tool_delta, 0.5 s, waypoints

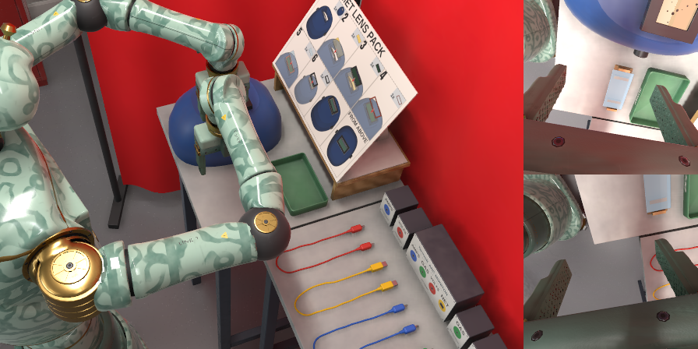R -38 1132 838, 0 100 0, 93 0 38, 86. L -44 1148 1001, 0 100 0, 93 -1 37, 86. Base. Camera 2249, 3 81 58, 100 -4 0

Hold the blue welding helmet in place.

R499501500500500499500 L499500501 B551565496
